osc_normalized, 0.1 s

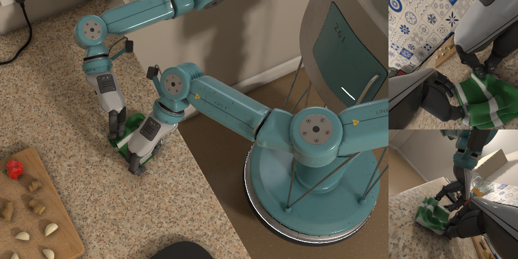R 630 -124 923, 17 40 -90, 9 90 42, 0, tips 15 39 126, 22 51 126, 3 49 126. L 597 -39 916, 0 7 -100, -93 -36 -2, 33, tips 15 -23 125, 21 -71 126, 4 -71 125. Camera 788 434 2094, -24 -37 -90, -88 47 4

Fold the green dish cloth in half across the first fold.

[0.000, -0.005, 0.009, 0.000, 0.000, 0.000, 0.99, 0.000, 0.000, 0.000, 0.001, 0.013, 0.005, 0.000, 0.010, 0.006, 0.000, 0.000, 0.000, 0.000, 0.000, 0.000, 0.27, 0.000, 0.000, 0.000, 0.000, 0.000, 0.000, 0.000, 0.000, 0.000]
